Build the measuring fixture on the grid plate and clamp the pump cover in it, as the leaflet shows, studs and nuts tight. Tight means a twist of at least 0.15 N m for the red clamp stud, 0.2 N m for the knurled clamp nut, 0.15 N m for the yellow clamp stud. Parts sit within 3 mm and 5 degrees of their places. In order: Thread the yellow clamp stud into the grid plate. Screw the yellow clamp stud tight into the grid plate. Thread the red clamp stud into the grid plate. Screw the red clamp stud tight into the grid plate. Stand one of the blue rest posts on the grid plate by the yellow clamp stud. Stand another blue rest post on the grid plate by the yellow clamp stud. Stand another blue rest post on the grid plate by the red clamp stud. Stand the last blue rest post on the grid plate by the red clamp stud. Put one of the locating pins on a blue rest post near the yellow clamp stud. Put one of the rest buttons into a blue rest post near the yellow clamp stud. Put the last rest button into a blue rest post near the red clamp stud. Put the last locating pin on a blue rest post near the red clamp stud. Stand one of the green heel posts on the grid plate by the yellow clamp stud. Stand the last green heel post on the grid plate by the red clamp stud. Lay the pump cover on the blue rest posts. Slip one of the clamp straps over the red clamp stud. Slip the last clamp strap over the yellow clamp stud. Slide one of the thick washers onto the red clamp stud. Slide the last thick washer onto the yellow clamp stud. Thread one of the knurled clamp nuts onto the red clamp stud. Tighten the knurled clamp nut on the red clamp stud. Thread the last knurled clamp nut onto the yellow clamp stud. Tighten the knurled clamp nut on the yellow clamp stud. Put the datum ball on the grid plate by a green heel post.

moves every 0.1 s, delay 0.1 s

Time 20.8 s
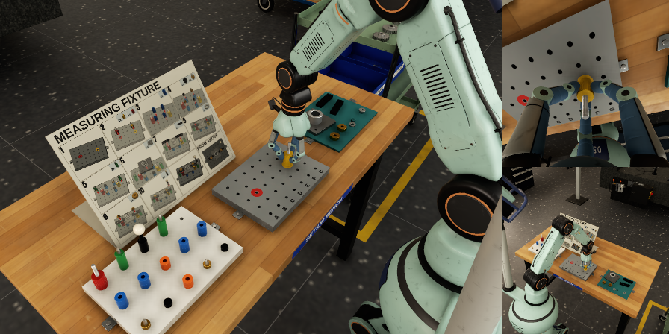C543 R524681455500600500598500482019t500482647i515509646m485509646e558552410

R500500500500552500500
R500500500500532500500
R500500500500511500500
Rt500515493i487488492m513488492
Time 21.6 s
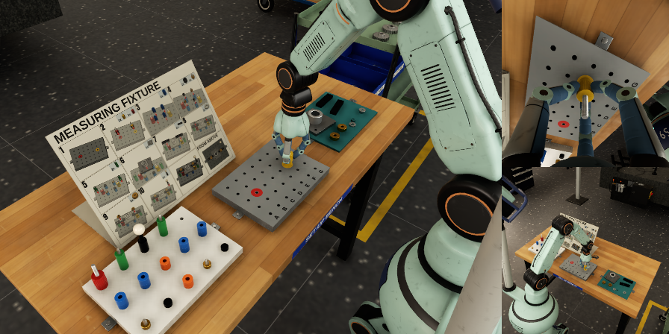C543 R524681455500600500571500430019t500482647i515509646m485509646e558552410

R500500500500465500500t500497500i503501500m498502500
R500500500499449500500t500495499i504502499m496503499
R500500500499443500500t500495499i505502499m496504499
R500500500500441500500t500497499i503502500m497502500
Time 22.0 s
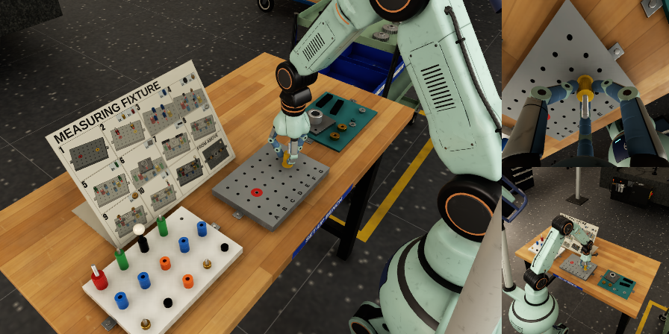C543 R524681455500600500598500482027t500478647i518510646m482511646e558552410

R500500500500439500500
R500500500500441500500
R500500501500440500500t500501500
R500499500500441500500
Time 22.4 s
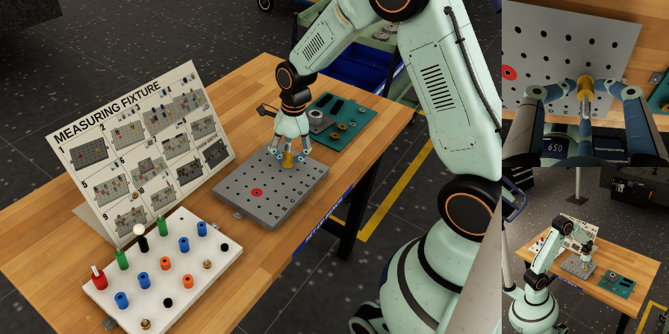C543 R524681455501600500582499558032t500476646i521512646m479512646e558552410

R500500500499440500500
R500500500499440500500
R500500501500440500500
R500500500500440500500
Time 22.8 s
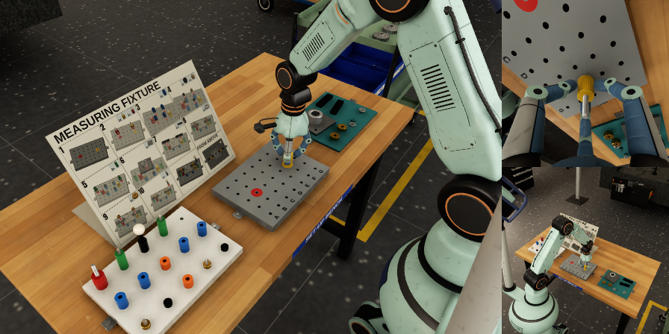C543 R524681455500600500507500600032t500477646i521512647m479512646e558552410

R500500500500440500500
R500500500499440500500
R500500500499440500500
R500500500500441500500
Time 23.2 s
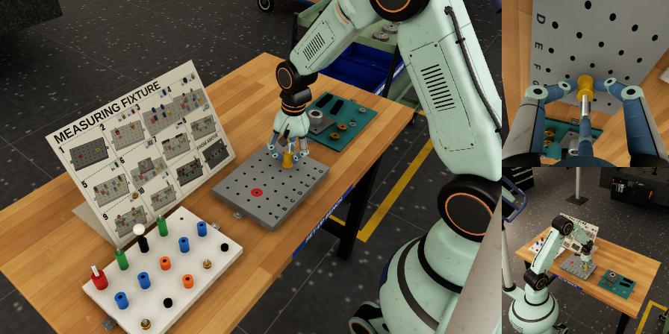C543 R524681455500600500426500567032t500477646i521512647m479512646e558552410

R500500500500440500500
R500500500500439500500
R500500500500441500500
R500500500500441500500
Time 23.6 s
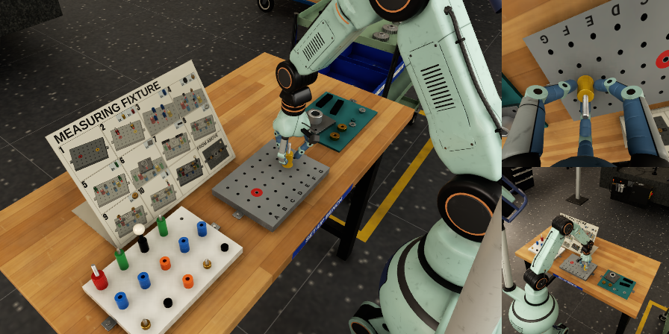C543 R524681455500600500401500484032t500477646i521512647m479512646e558552410

R500500500500440500500
R500500500500441500500
R500500500500440500500
R500500500500441500500
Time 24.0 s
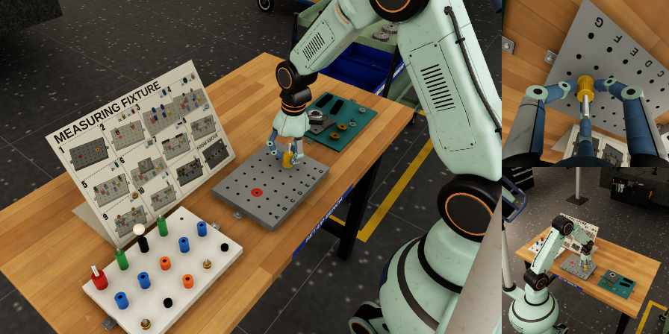C543 R524681455500600500450500413032t500477646i521512647m479512646e558552410

R500500500500440500500
R500499500500445500500
R500499500500465500500
R500500500500488500500
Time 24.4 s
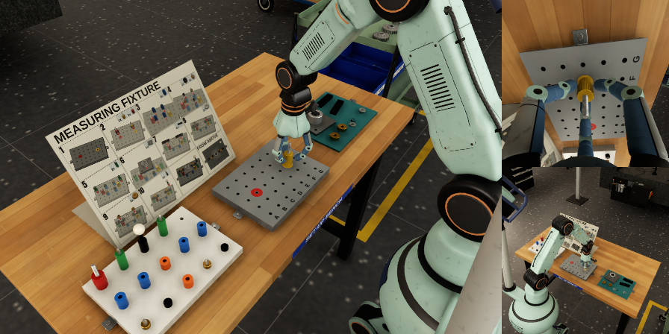C543 R524681455501600500535500406032t500477646i521512647m479512646e558552410

hold
hold
Rt500504500i496498500m504498500
hold
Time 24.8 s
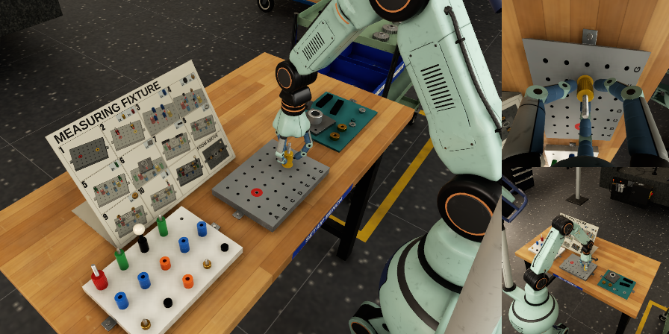C543 R524681455501600500545500411031t500477646i521512647m479512646e558552410

Rt500504500i496497500m504497500
R500500500500502500500t500504500i496497500m504497500
R500500500500508500500t500502500i496497500m504497500
R500500500500517500500t500501500i499500500m501499500
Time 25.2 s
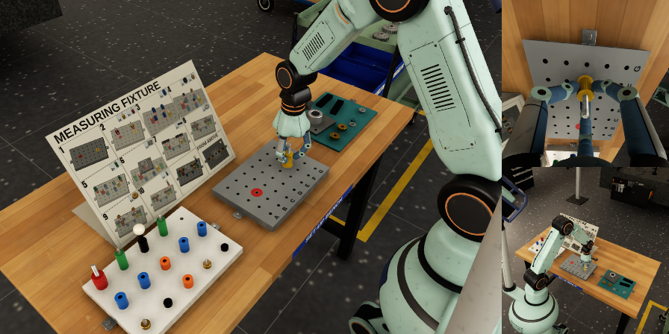C543 R524681455501600500540500408022t500481647i517509647m484510647e558552410

R500500500500535500500t500506497i492496496m507495496
R500500501500551500500t500512495i485493492m514491492
R500500501500557500500t500516492i480490488m518488488
R500500500501558500500t500514493
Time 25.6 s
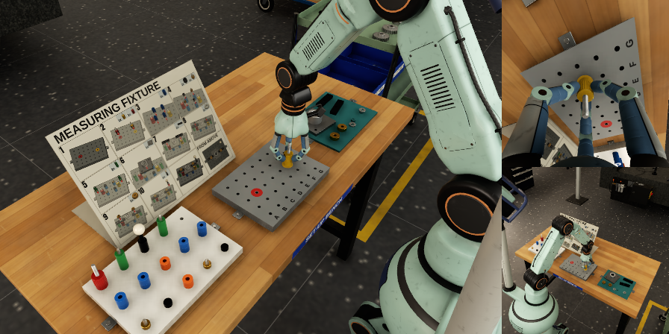C543 R524681455500600500474500403019t500483646i515508646m485510646e558552410

R500500500501559500500m517487489
R500500500500559500500
R500500500500561500500
R500500500500560500500
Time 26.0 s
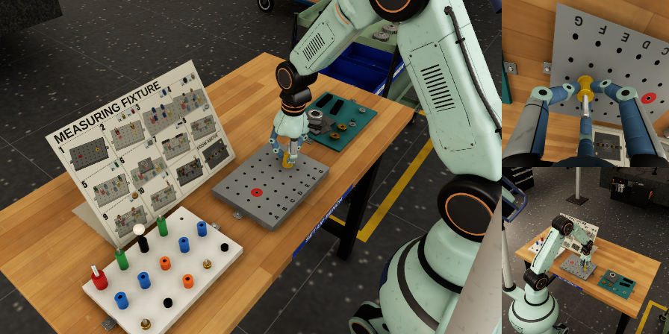C543 R524681455500600500409500459019t500483646i515508646m485510646e558552410

R500500500500560500500
R500500500500560500500
R500500500500560501500
R501500500500559501500
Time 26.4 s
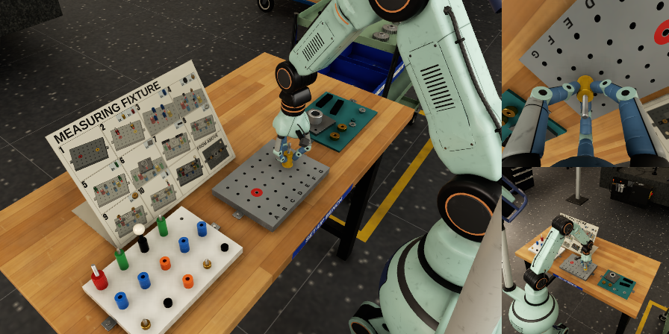C543 R524681455500600500407500536019t500483646i515508646m485510646e558552410

R501500500500559500500i482492490m517487489
R500500500500560500500
R500500500500559500500
R501499500500559500500
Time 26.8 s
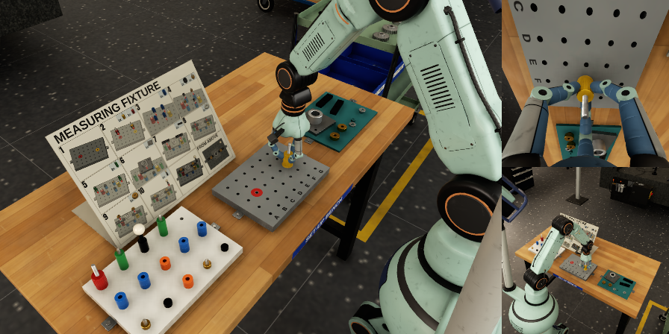C543 R524681455500600500470500595019t500483646i515508646m485510646e558552410

R501500500500559500500
R501500500500560500500
R501500500500560500500
R501500500500560500500
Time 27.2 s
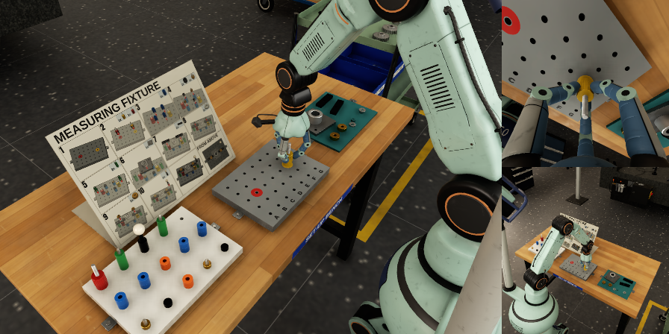C543 R524681455500600500563500577019t500482646i515508646m485510646e558552410

R501499500500560500500m516486489
R500499500500559500500
R500500500500560500500
R500500500500559500500
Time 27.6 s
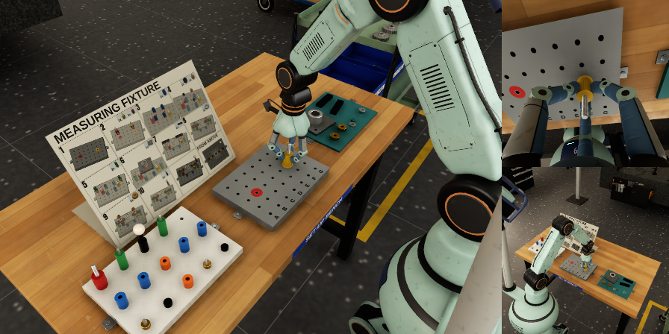C543 R524681455500600500600500510019t500482646i515508646m485509646e558552410

R500500500500560500500
R500500500500555500500
R500500500500534500500
R500500500500513499500
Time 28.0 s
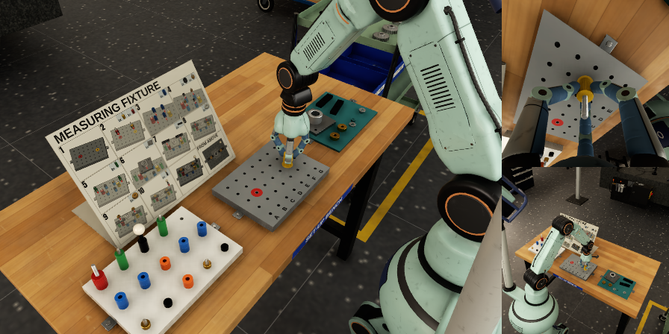C543 R524681455500600500575500434019t500482646i515508646m485509646e558552410

hold
hold
R500500500500492500500t500511495i487494493m513490492
R500500500500482500500t500504499i495498498m505496498
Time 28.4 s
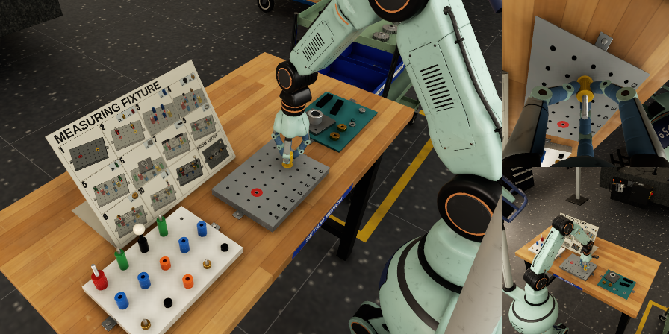C543 R524681455500600500575500433019t500482646i514509646m484509646e558552410

R500500500500465500500t500499500i501500500m500501500
R500500500500449500500t500497500i503501500m498502500
R500500499500443500500t500496500i504501500m497502500
R500500499500441501500
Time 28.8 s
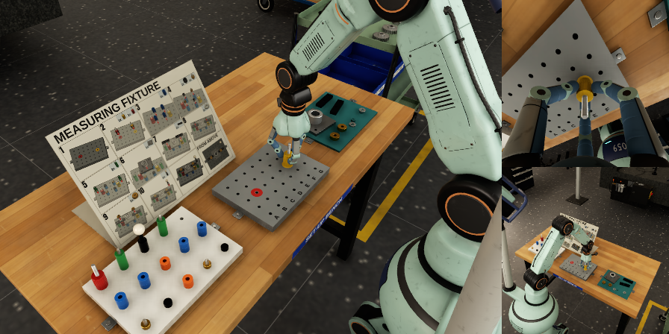C543 R524681455501600500600499494025t500479646i517510646m482510646e558552410

R500500500500440501500t500499500
R500500500500440500500t500499500i502501500m499501500
R500500500500440500500
R500500500500441500500t500499500i502501500
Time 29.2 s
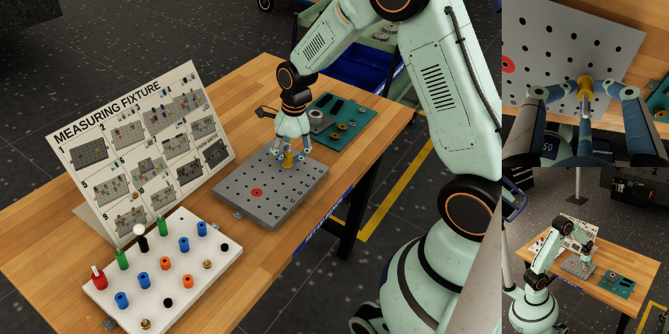C543 R524681455500600500566500575029t500477646i519511646m480511647e558552410

R500500500500441500500t500499500
R500499500500440500500
R500500500500440500500
R500500500500440500500
